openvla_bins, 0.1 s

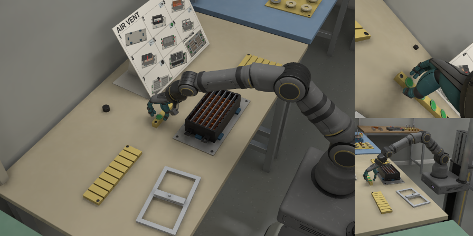R -64 -9 1456, -2 69 73, -86 -38 34, 35, tips 12 16 104, 20 63 105, 5 63 105. Base. Camera 1922, -2 -70 -71

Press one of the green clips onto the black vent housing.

129 129 129 128 127 127 106 128 129 128 128 127 128 128 127 128 128 128 128
